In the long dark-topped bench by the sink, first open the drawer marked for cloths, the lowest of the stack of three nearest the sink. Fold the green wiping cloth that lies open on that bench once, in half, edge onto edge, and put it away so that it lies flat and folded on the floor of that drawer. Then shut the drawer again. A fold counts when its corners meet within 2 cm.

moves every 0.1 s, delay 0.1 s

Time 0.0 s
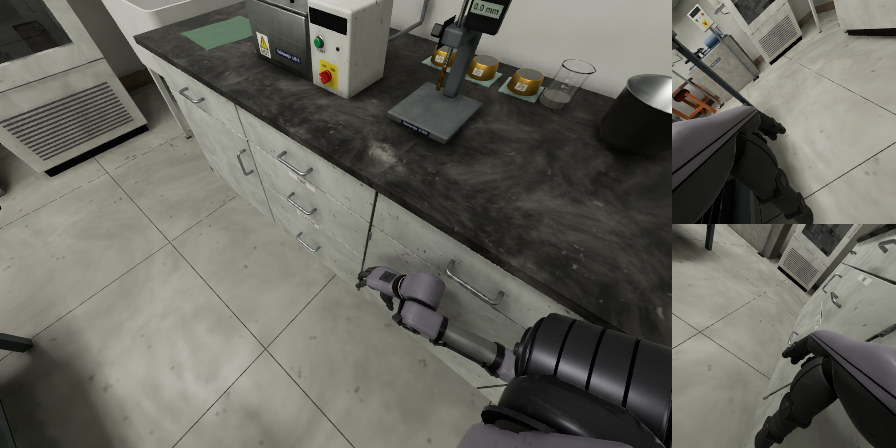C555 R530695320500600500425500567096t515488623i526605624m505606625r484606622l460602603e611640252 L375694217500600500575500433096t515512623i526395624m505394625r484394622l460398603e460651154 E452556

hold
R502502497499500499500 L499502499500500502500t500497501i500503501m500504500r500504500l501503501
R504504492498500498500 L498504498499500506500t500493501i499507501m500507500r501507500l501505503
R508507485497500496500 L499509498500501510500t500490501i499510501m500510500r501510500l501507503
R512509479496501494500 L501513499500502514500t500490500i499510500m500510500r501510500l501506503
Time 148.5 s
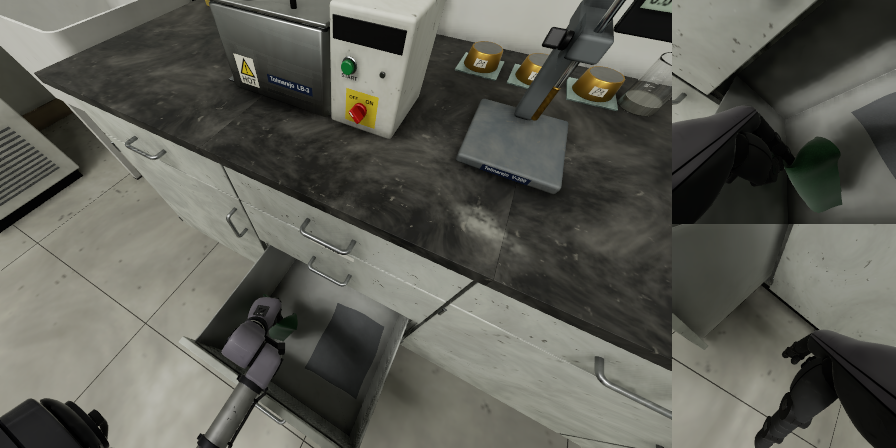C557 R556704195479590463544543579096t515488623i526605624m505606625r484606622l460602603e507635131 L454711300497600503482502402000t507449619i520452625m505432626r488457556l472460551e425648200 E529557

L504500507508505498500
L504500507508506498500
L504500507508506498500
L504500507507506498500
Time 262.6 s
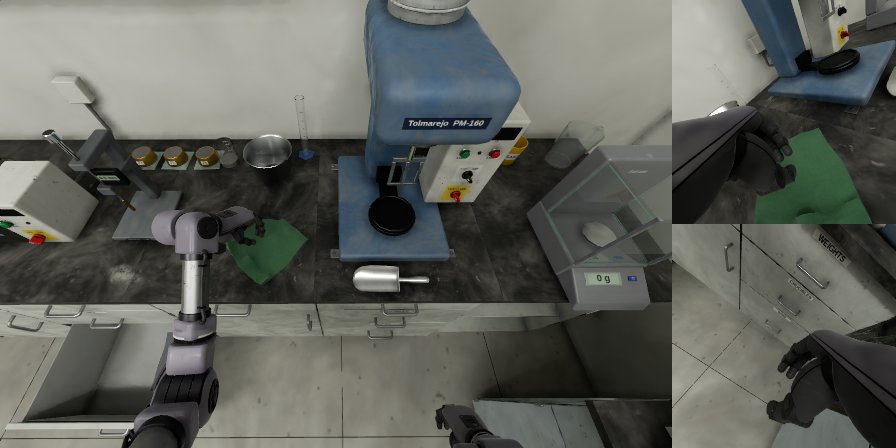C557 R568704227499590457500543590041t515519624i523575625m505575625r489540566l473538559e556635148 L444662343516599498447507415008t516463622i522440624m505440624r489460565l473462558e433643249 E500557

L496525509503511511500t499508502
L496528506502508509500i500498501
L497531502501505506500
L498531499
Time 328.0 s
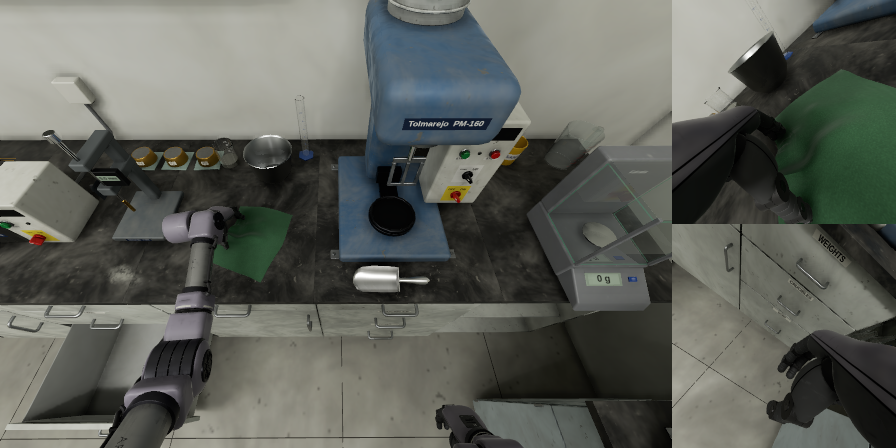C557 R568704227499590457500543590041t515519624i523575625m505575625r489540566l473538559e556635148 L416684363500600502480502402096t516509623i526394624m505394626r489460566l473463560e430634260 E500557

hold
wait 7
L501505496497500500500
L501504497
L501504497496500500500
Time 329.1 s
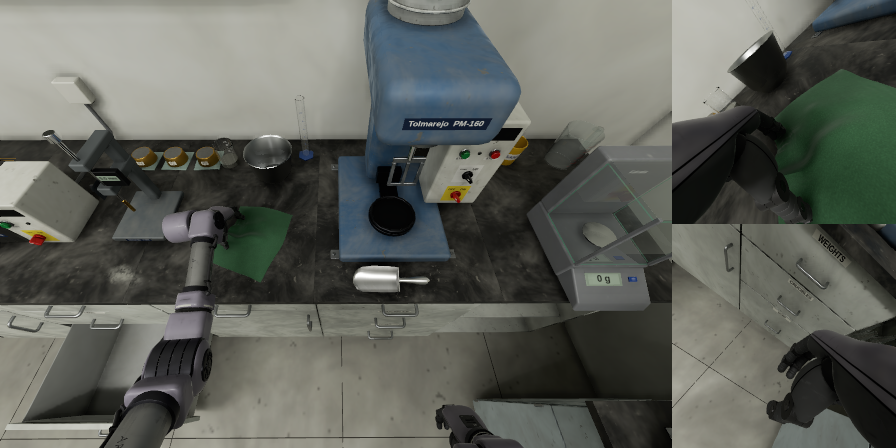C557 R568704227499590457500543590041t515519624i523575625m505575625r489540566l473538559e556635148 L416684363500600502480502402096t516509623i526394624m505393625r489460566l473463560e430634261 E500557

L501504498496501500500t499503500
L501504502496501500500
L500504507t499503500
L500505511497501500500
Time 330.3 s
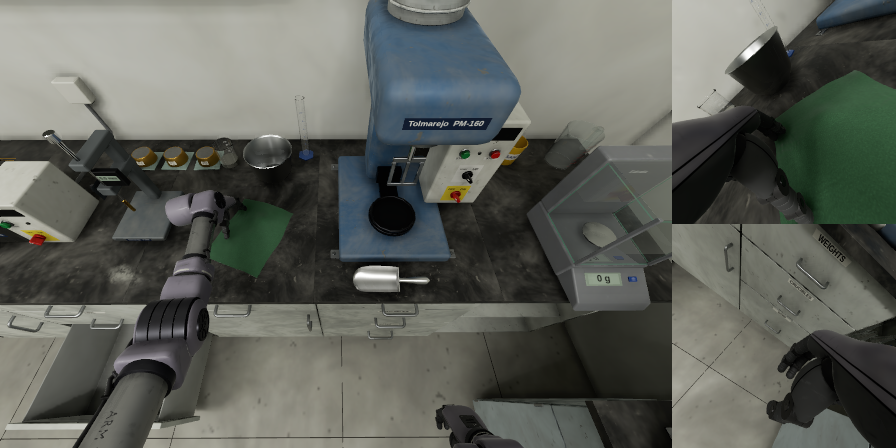C557 R568704227499590457500543590041t515519624i523575625m505575625r489540566l473538559e556635148 L415684372500600498478498402096t515512623i526394624m505395626r489460566l473463560e431618275 E500557

hold
L501499498499500500500t500498501i499505502m500502500
L503493494498500500500t500495501i499509501m500506500
L506486489498501500500t500492502i499511501m500510500
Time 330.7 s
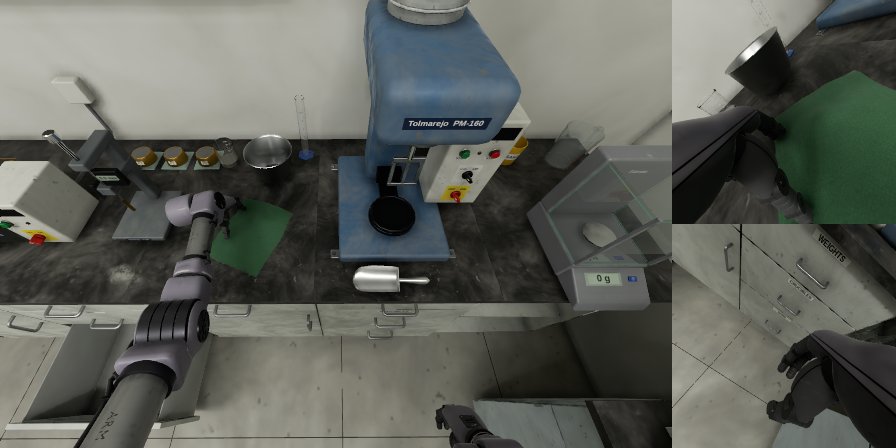C557 R568704227499590457500543590041t515519624i523575625m505575625r489540566l473538559e556635148 L415683372500600498478498402096t515511623i526397625m505394626r489460566l473463560e431619274 E500557

L512482485499503500500t500490501i499510500m500511500
L517480483500505500500t500489500i499509500m500511500
L521481482500507500500t500490500i499510500m500510500
L522482483500509499500t500491500i499510500m500510500
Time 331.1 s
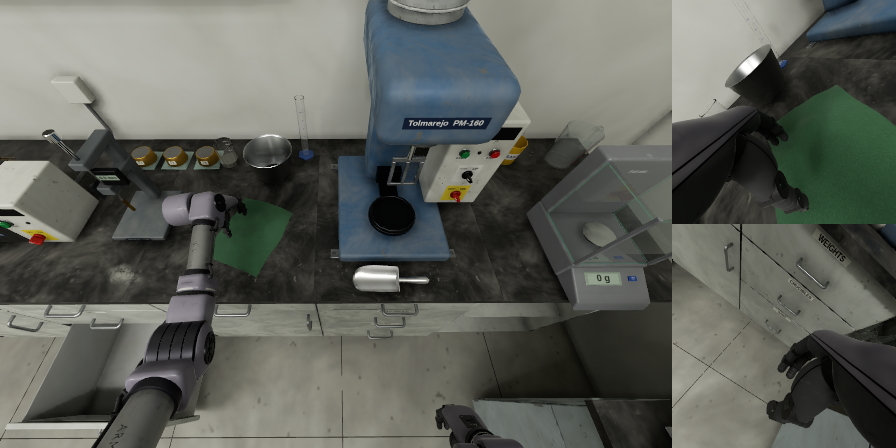C557 R568703227499590457500543590041t515519624i523575625m505575625r489540566l473538559e556635148 L421675366499600498474497404073t515498625i524411626m505408626r489460566l473463560e432628267 E500557

L520485485500508499500t500491500i499508500m500510500
L515488489500506499500t500491500i500504500m500505500
L509494494t500498500i500502500m500505500
L503498498500501500500t500498500
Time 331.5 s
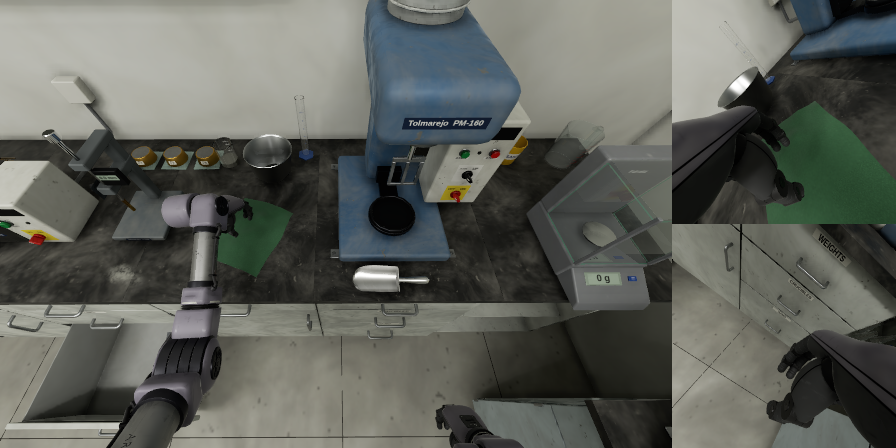C557 R568704227499590457500543590041t515519624i523575625m505575625r489540566l473538559e556635148 L428670360500600498464498407053t515487625i523420626m505418626r489460566l473463560e434634262 E500557

Lt500498499i500503499m500502499l500500499
Lt500488498i499507499m500505498r500500498l500500498
L500503501t500499500i500499500m500501500r500501500l500500499
L500511502i500497500m500499500l500500501
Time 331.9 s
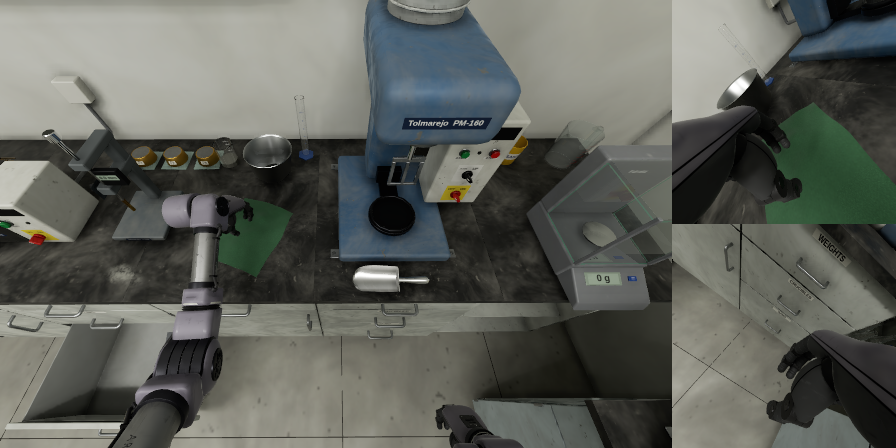C557 R568704227499590457500543590041t515519624i523575625m505575625r489540566l473538559e556635148 L428670360499600498464498407042t515481624i523425625m505423624r489460565l473462558e435634261 E500557

L502520502501501499500m500498501r500500501l500500501
L502525502i500499500
L502526502501501500500
L501521502
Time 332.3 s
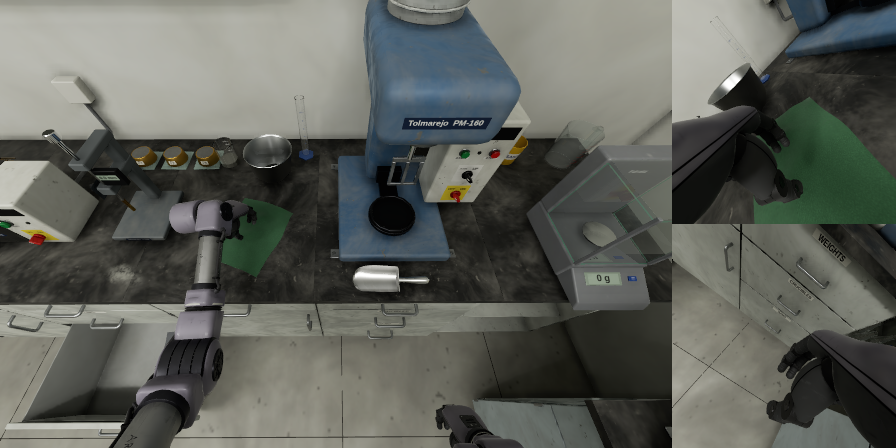C557 R568704227499590457500543590041t515519624i523575625m505575625r489540566l473538559e556635148 L429678361500600499463499407049t515485625i523421625m505421625r489460566l473462559e435634261 E500557

L500515501
L500508500
L500503499
hold
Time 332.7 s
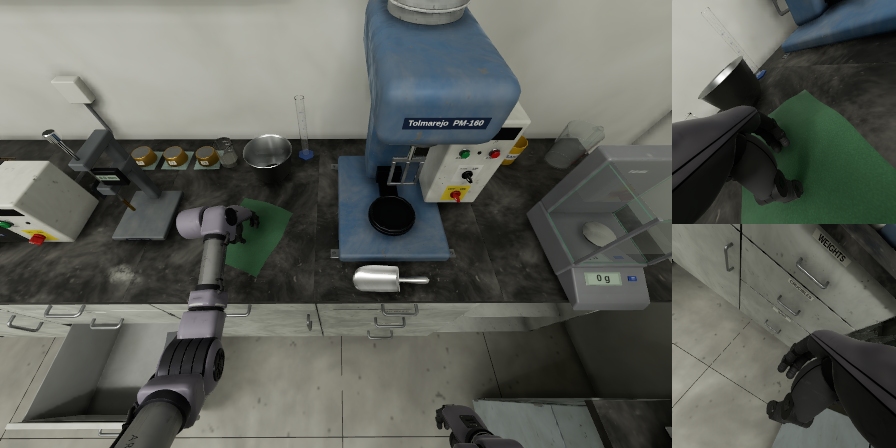C557 R568704227499590457500543590041t515519624i523575625m505575625r489540566l473538559e556635148 L429683361500600499462499407049t515485625i523421625m505421625r489460566l473462559e435634261 E500557

hold
hold
L500502500
L500504500
L500505500
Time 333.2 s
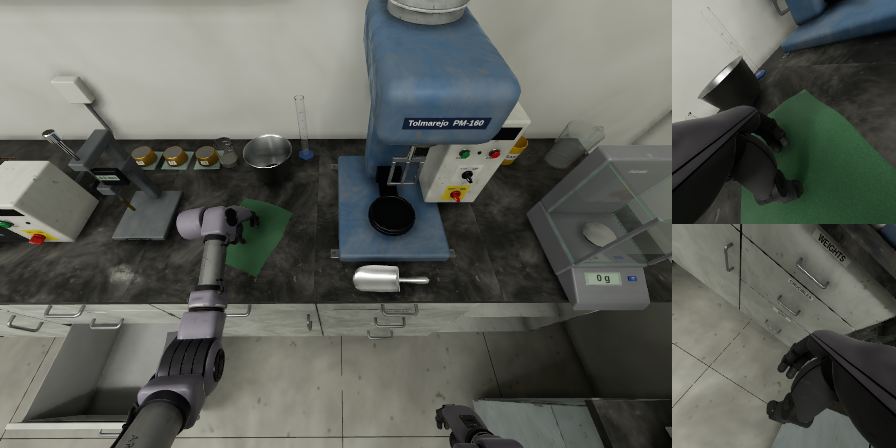C557 R568704227499590457500543590041t515519624i523575625m505575625r489540566l473538559e556635148 L429684361500600499462499407049t515485625i523421625m505421625r489460566l473462559e435634261 E500557

L500506500
L500506499
L500506498m500498500
hold
Lt499498500
hold
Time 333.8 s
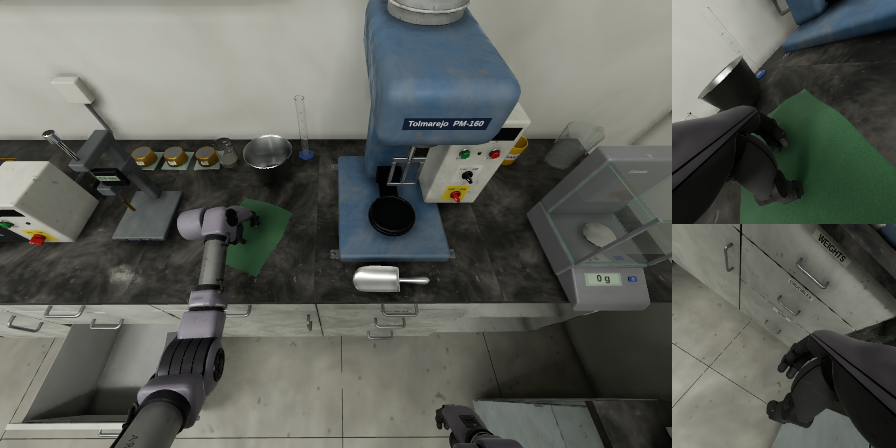C557 R568704227499590457500543590041t515519624i523575625m505575625r489540566l473538559e556635148 L429684361500600500462500407049t515486625i523422625m505421625r489460566l473462559e436634261 E500557

Li500499501
Li500498501m500499501
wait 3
L500506497499500500500i500497500
Lt500499499
hold
L500505498
L500505498499500500500
Lt500501501
hold
hold
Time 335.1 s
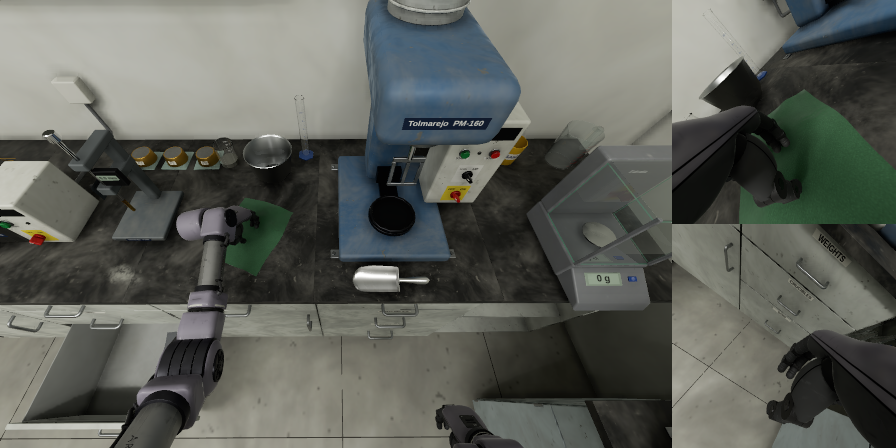C557 R568704227499590457500543590041t515519624i523575625m505575625r489540566l473538559e556635148 L429684361501600501462501407048t515484624i523421625m505421625r489460566l473462559e435635261 E500557

Lm500501500
Lt500497500i500503500m500503500
Lt500495500i500505500m500505500
Lm500505500
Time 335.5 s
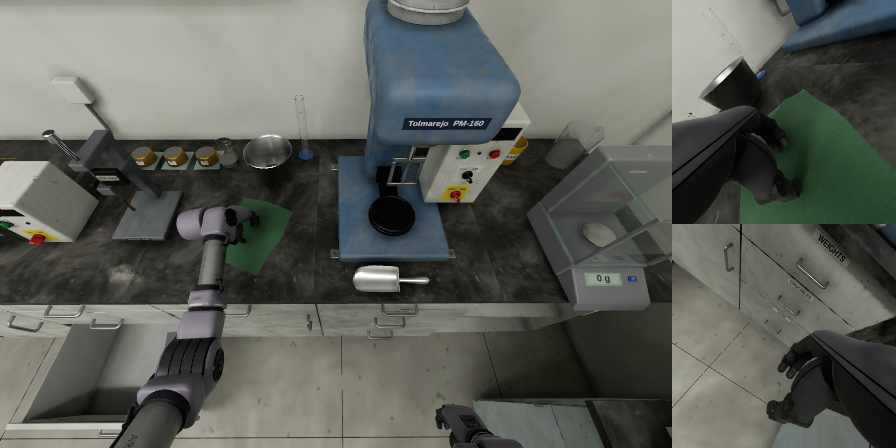C557 R568704227499590457500543590041t515519624i523575625m505575625r489540566l473538559e556635148 L429684361500600500462500407046t515484624i523422626m505422625r489460566l473462559e435634261 E500557

L501506497t500496500i499505500m500505500
Lt500496500i499506500m500505500
Lt500496500m500505500
Lt500496500i499506500m500505500
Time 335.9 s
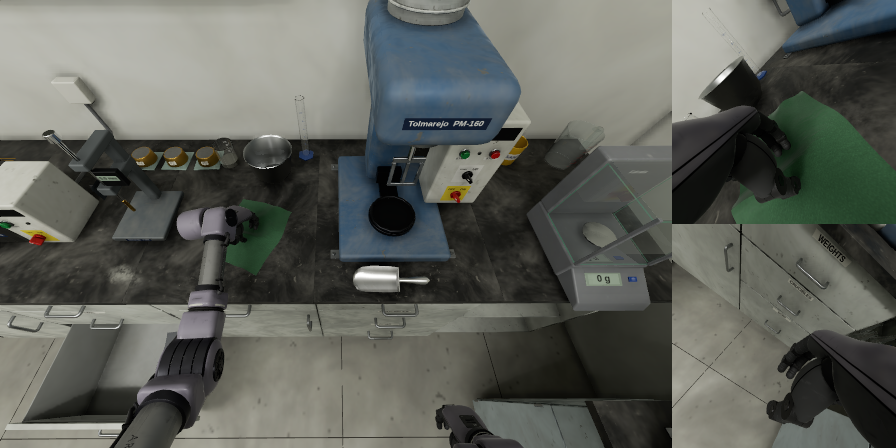C557 R568704227499590457500543590041t515519624i523575625m505575625r489540566l473538559e556635148 L429684361500600500462501407036t515480624i523428626m505429625r489460566l473462559e435634261 E500557

Lt500495500i499506500m500505500
Li499506500m500505500
Lt501495500i499506500m500505500
Lt501495500i499507500m500505500
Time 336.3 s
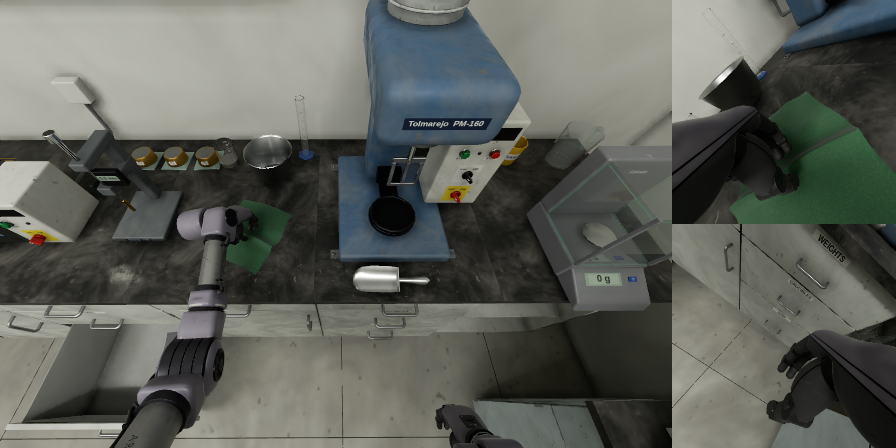C557 R568704227499590457500543590041t515519624i523575625m505575625r489540566l473538559e556635148 L429684362501600501462501407027t514476625i522433626m505435625r489460566l473462559e435634261 E500557

Lt501495500i499507500m500505500
Lt500495500i499508499m500505500
Lt500495500i499507499m500505500
Lt500495500i499506500m500505500
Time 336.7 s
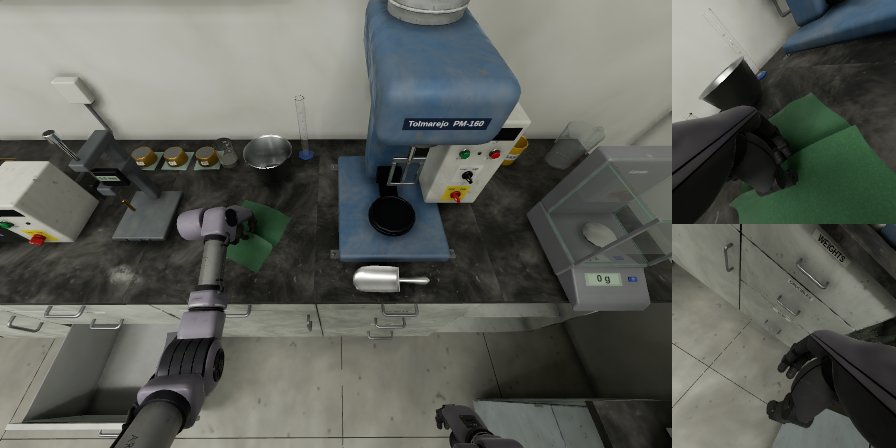C557 R568704227499590457500543590041t515519624i523575625m505575625r489540566l473538559e556635148 L429684361501600500462501407013t515470625i521442625m505442625r489460566l473462559e435634261 E500557

Lt500495500i500505500m500505500
Lt500495500i500505500m500505500
L500506497t500494500i500505500m500505500
Lt500493500i499506499m500505500
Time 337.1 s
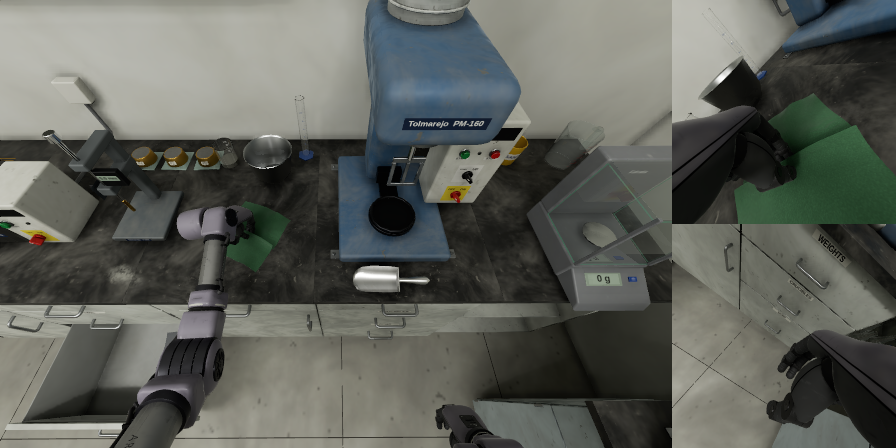C557 R568704227499590457500543590041t515519624i523575625m505575625r489540566l473538559e556635148 L429684361500600500462500407004t515466625i521447626m505448626r489460566l473462559e435634261 E500557

Lt501492498m500503498
L501506497500500500500t503474490i499515494m500512494r500500498l500500498
Lt505460479i498523489m500519488r500500497
L501505498t507456474i498526486m500521486r500500497l500500497
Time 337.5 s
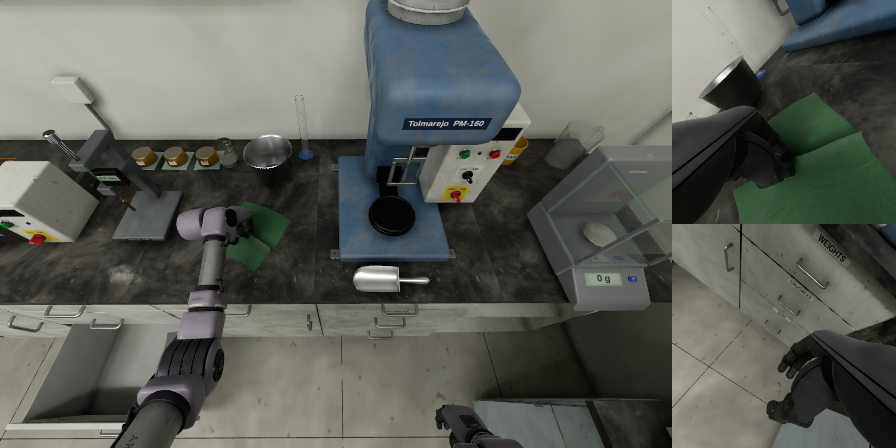C557 R568704227499590457500543590041t515519624i523575625m505575625r489540566l473538559e556635148 L429684361500600500462500407000t514462625i521449626m505451625r489460565l473462558e435634261 E500557

Lr500500497
Li498525487m500520487r500500497l500500498
Lr500500497l500500498
Lr500500497l500500498
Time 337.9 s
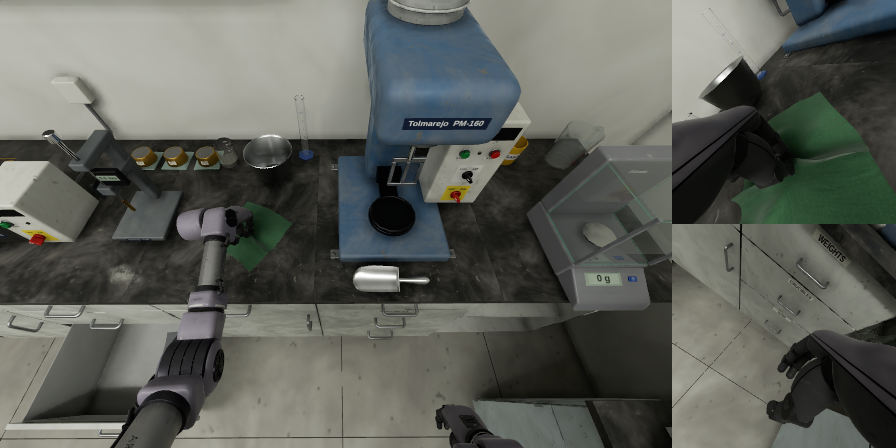C557 R568704227499590457500543590041t515519624i523575625m505575625r489540566l473538559e556635148 L429684361500600500462500407000t514461624i521450626m505452625r489460561l473462556e435635261 E500557

Lr500499497l500499498
Lr500499497l500499498
Ll500499498
Lr500499499l500499498
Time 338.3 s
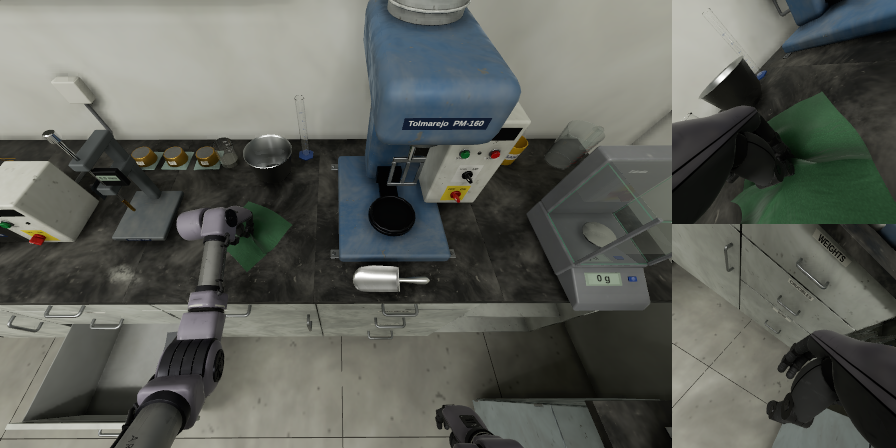C557 R568704227499590457500543590041t515519624i523575625m505575625r489540566l473538559e556635148 L429684361500600500462501407000t514461624i521450626m505452625r488459558l473462553e435635261 E500557

Lr500499499
L500500499r500499499l500499499
L500494499500500500500r500499499
L501485499501500499500
L500476499502500499500
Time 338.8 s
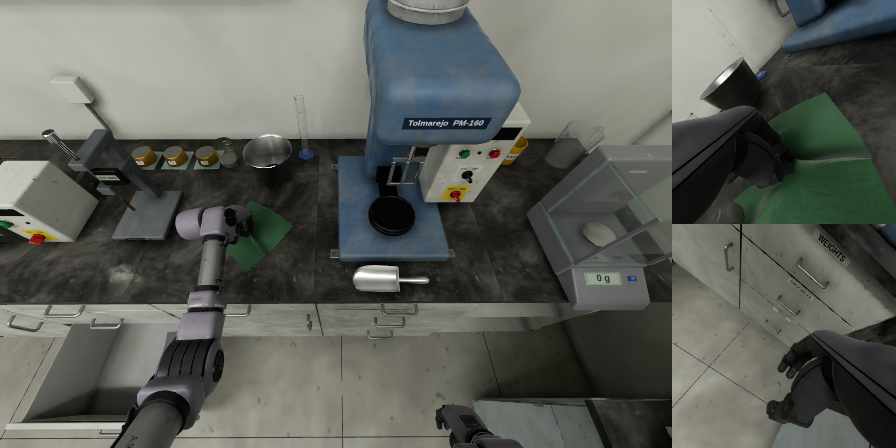C557 R568703227499590457500543590041t515519624i523575625m505575625r489540566l473538559e556635148 L429682361500600500462501407000t514461624i521450625m505452625r488457556l472460551e435635261 E500557

L499471500502500499500
L499471500502500499500
L500472500
L501482500501501500500
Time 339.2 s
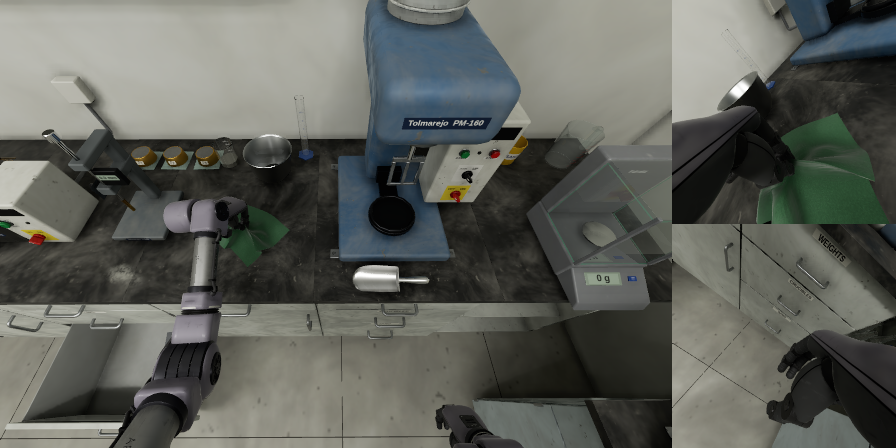C557 R568704227499590457500543590041t515519624i523575625m505575625r489540566l473538559e556635148 L429671361502600504463504407000t514461624i521450625m505452625r488457555l472460551e434635260 E500557

hold
L500499500
hold
hold
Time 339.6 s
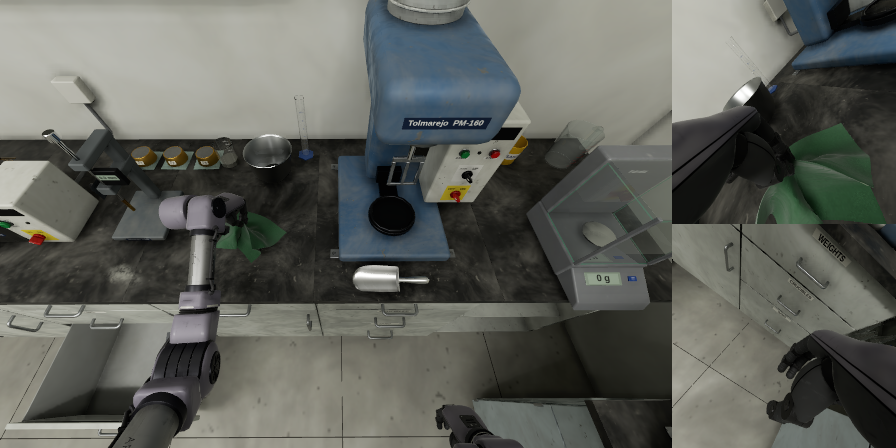C557 R568704227499590457500543590041t515519624i523575625m505575625r489540566l473538559e556635148 L429667361502600504462504408000t514461624i521450625m505452625r488457555l472460551e434635260 E500557

hold
hold
hold
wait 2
L500487500501499499500
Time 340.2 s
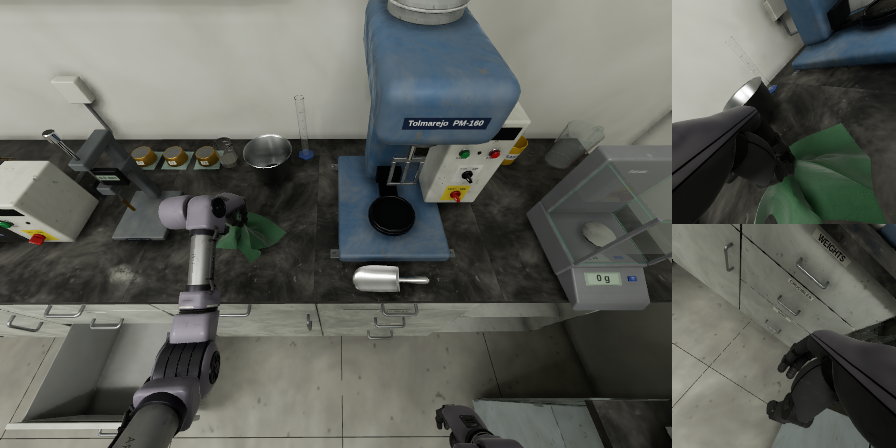C557 R568704227499590457500543590041t515519624i523575625m505575625r489540566l473538559e556635148 L429667361502600504462504408000t514461624i521450625m505452625r488457555l472460551e433635260 E500557

L500474500
L499467501502500499500
L499467501502500499500
L499467500502500499500
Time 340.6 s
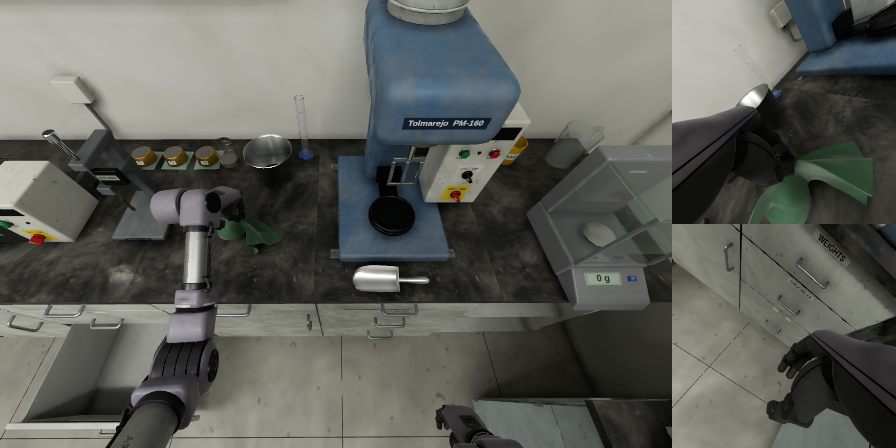C557 R568704227499590457500543590041t515519624i523575625m505575625r489540566l473538559e556635148 L429659361503600506462507408000t514461624i521450625m505452625r488457555l472460551e433634261 E500557

L500467498502499499500
L501471493501496499500
L502477487500493500500
L503487482500490500500
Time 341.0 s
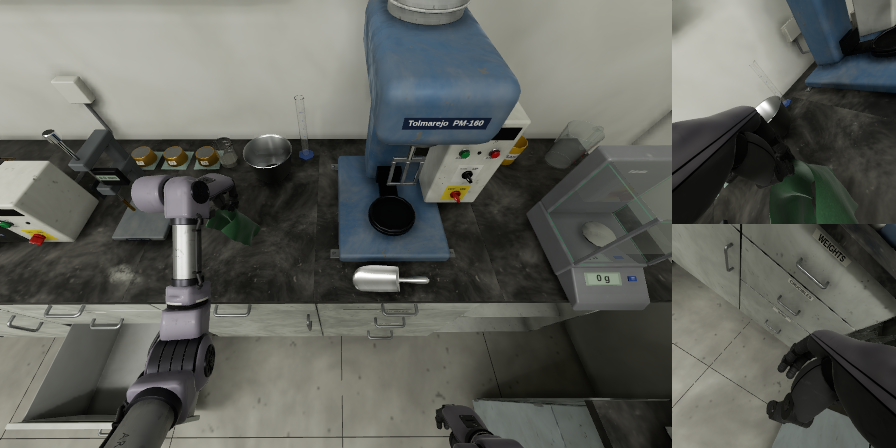C557 R568704227499590457500543590041t515519624i523575625m505575625r489540566l473538559e556635148 L429645360504600509465510407000t514462624i521450625m505452625r488457555l472460551e432633262 E500557

L503494480500489500500
L503498479499489500500
L503498479499489500500
L503498480499489500500
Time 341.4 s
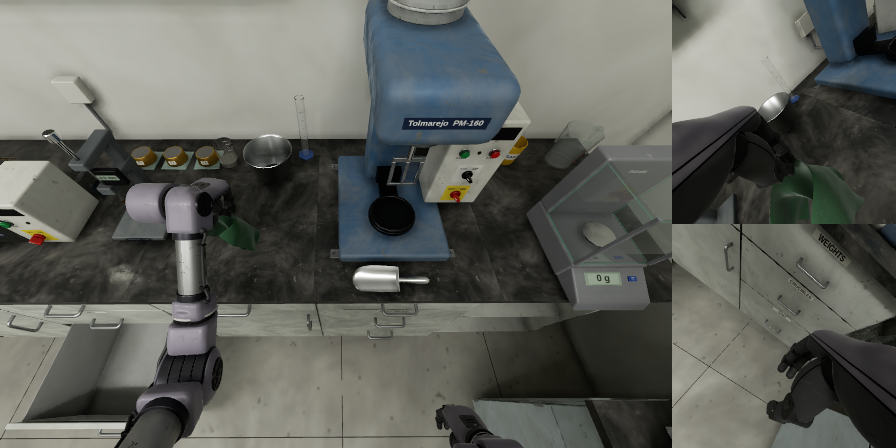C557 R568704227499590457500543590041t515519624i523575625m505575625r489540566l473538559e556635148 L430641352502600509480510403000t514461624i521450625m505452625r488457555l472460551e435638257 E500557

L503498479499488500500
L503498480498489500500
L503498483499491500500
L501498491499495500500
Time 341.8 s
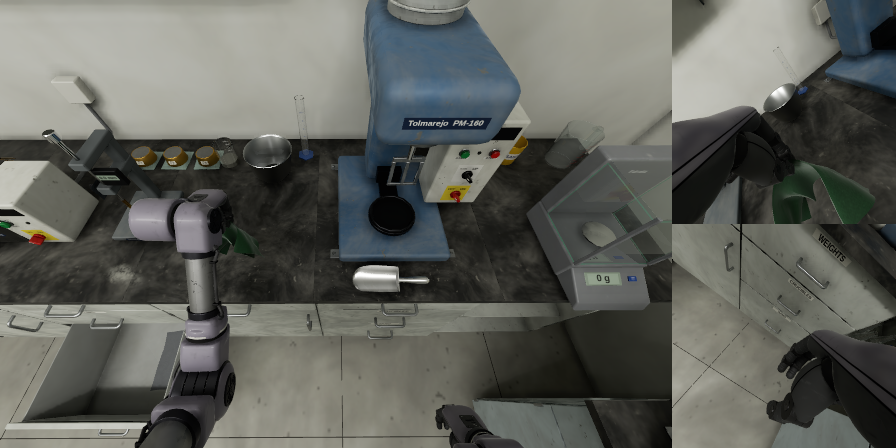C557 R568704227499590457500543590041t515519624i523575625m505575625r489540566l473538559e556635148 L431640343501600508496508400000t514461624i521450625m505452625r488457555l472460551e441642252 E500557

hold
hold
hold
hold
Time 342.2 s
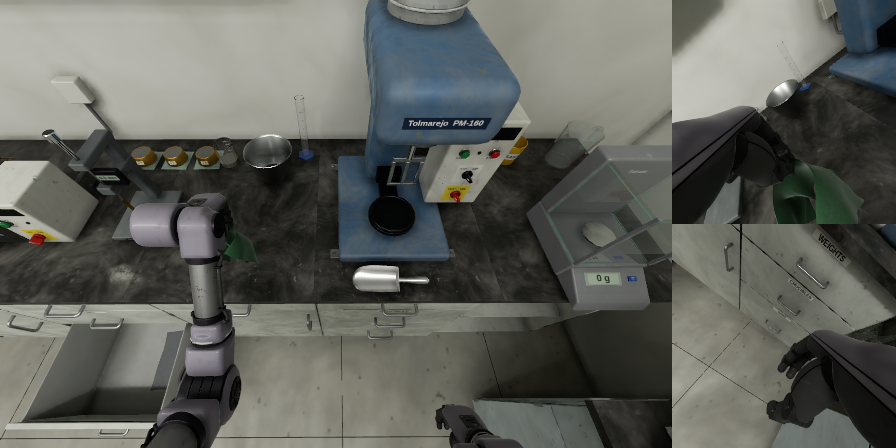C557 R568704227499590457500543590041t515519624i523575625m505575625r489540566l473538559e556635148 L432640341501600508500508400000t514461624i521450625m505452625r488457555l472460551e443643251 E500557

hold
hold
hold
hold
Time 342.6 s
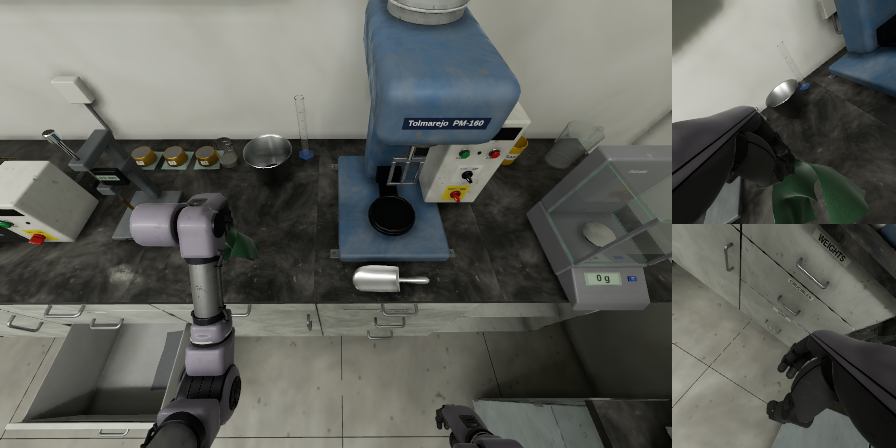C557 R568704227499590457500543590041t515519624i523575625m505575625r489540566l473538559e556635148 L432640341501600508500508400000t514461624i521450625m505452625r488457555l472460551e443643251 E500557

hold
hold
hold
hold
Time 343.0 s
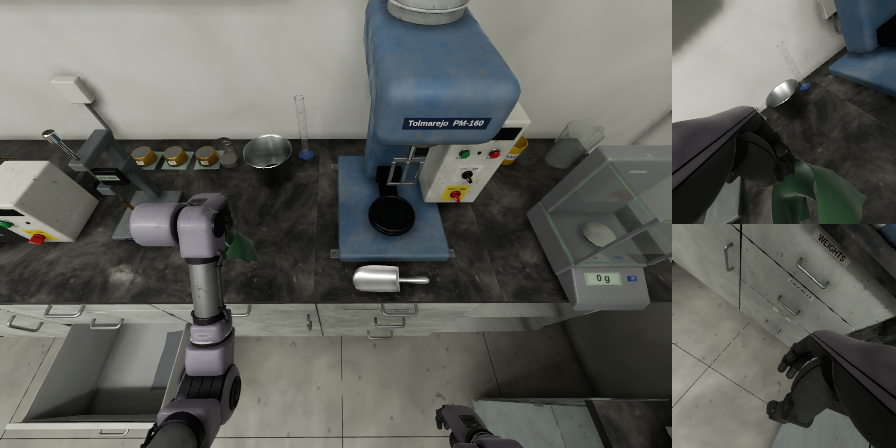C557 R568704227499590457500543590041t515519624i523575625m505575625r489540566l473538559e556635148 L432640341501600508500508400000t514461624i521450625m505452625r488457555l472460551e443643251 E500557

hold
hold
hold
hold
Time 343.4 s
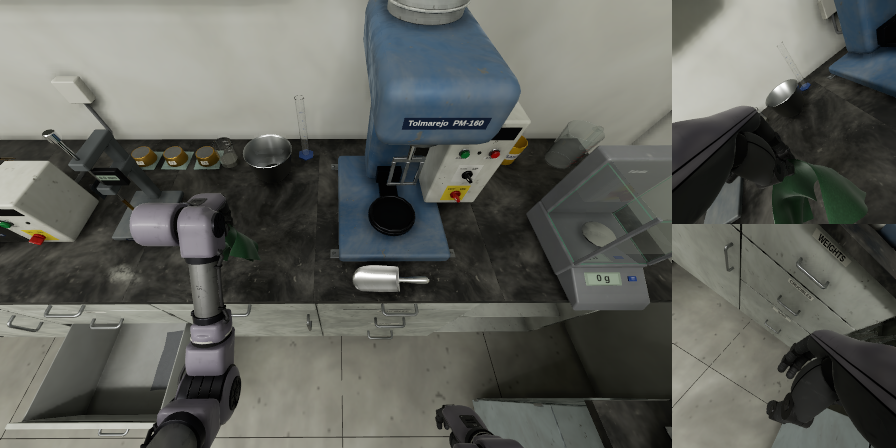C557 R568704227499590457500543590041t515519624i523575625m505575625r489540566l473538559e556635148 L432640341501600508500508400000t514461624i521450625m505452625r488457555l472460551e443643251 E500557

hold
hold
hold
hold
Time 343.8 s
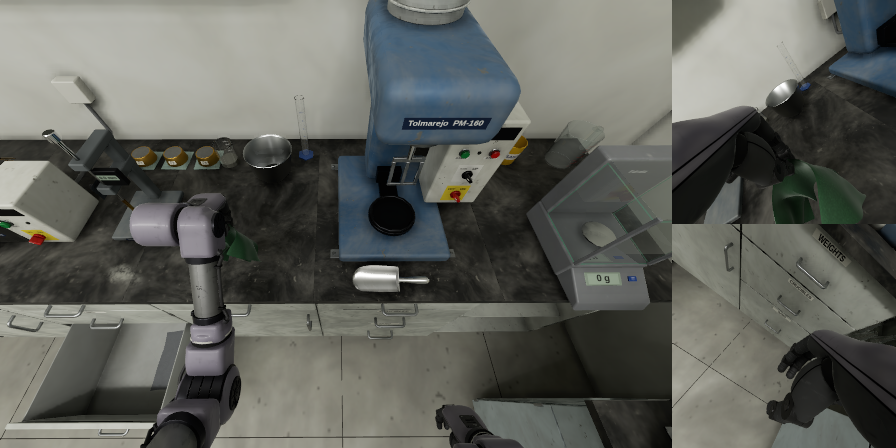C557 R568704227499590457500543590041t515519624i523575625m505575625r489540566l473538559e556635148 L432640341501600508500508400000t514461624i521450625m505452625r488457555l472460551e443643251 E500557

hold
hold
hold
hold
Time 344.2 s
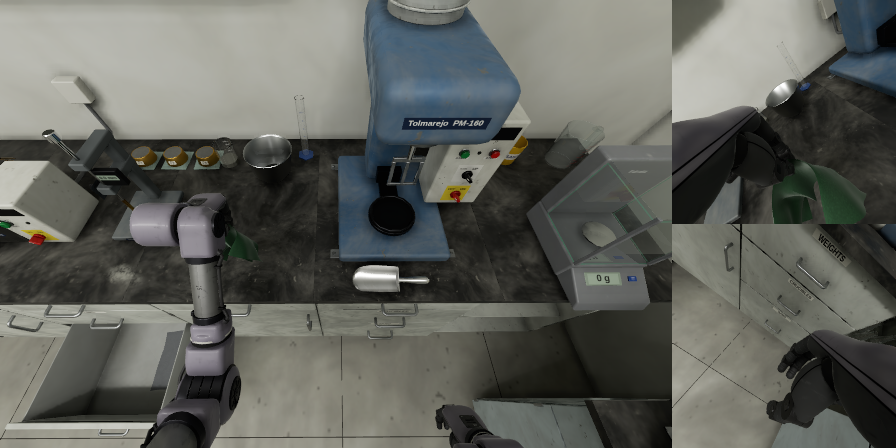C557 R568704227499590457500543590041t515519624i523575625m505575625r489540566l473538559e556635148 L432640341501600508500508400000t514461624i521450625m505452625r488457555l472460551e443643251 E500557

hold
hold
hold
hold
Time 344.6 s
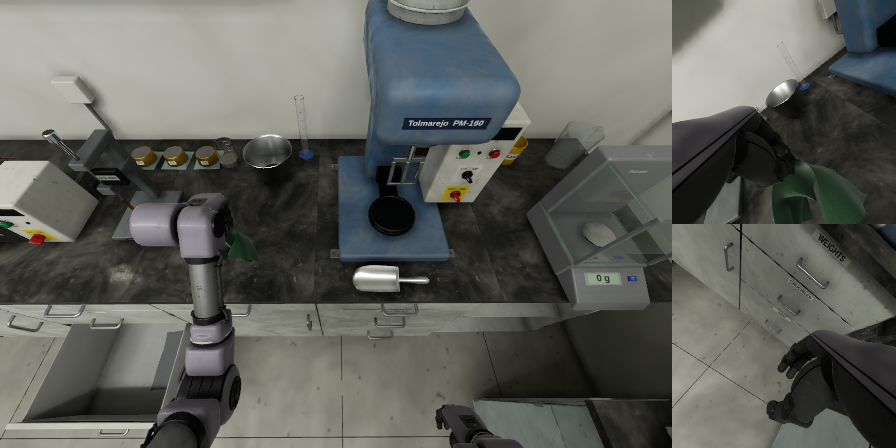C557 R568704227499590457500543590041t515519624i523575625m505575625r489540566l473538559e556635148 L432640341501600508500508400000t514461624i521450625m505452625r488457555l472460551e443643251 E500557

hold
L500503485500500502500
L500505470499500503500
L501508458498500502500
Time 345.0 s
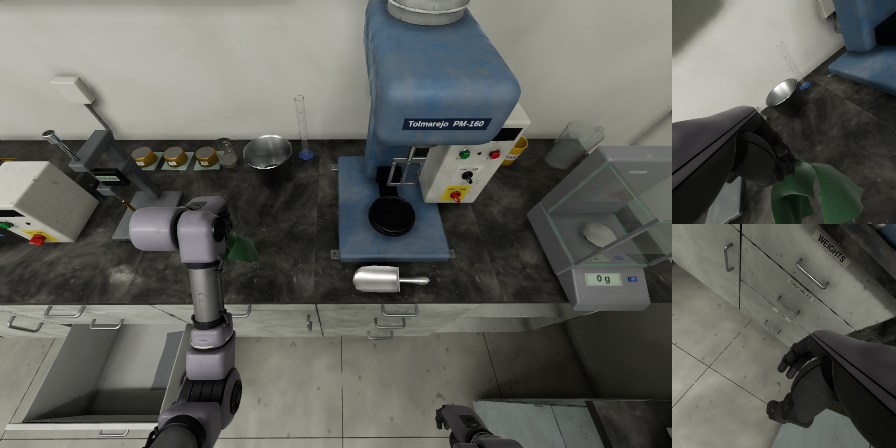C557 R568704227499590457500543590041t515519624i523575625m505575625r489540566l473538559e556635148 L431640337499600508500508400000t514461624i521450625m505452625r488457555l472460551e443644249 E500557

L501508454497500501500
L500509454497500500500
L500511454496500500500
L500515455495500500500
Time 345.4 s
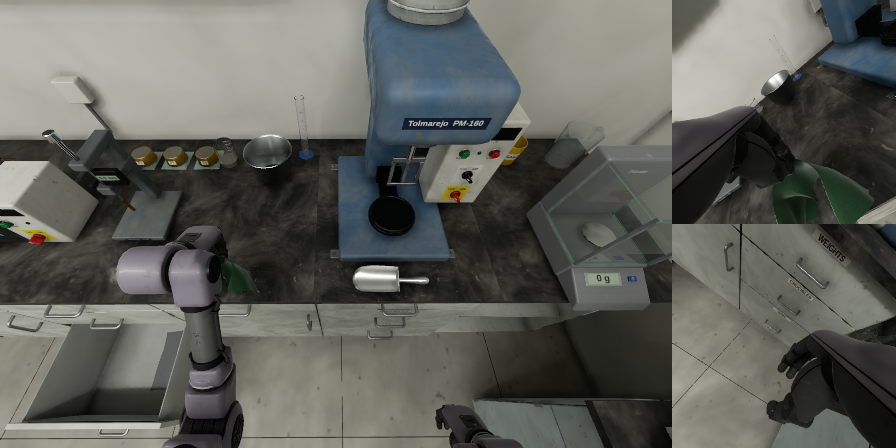C557 R568704227499590457500543590041t515519624i523575625m505575625r489540566l473538559e556635148 L432644318498600505500505400000t514461624i521450625m505452625r488457555l472460551e444650236 E500557

L500519456493500500500
L500524458492500500500
L500527462491500500500
L501529464490500500500
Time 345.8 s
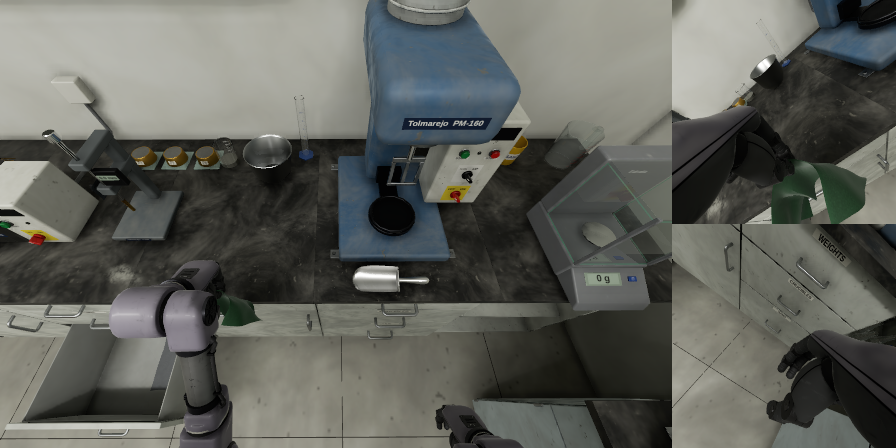C557 R568704227499590457500543590041t515519624i523575625m505575625r489540566l473538559e556635148 L431651302497600497500497400000t514461624i521450625m505452625r488457555l472460551e444655221 E500557

L501530465490501500500
L500531465491501500500
L500532464492500500500
L500532465493500499500
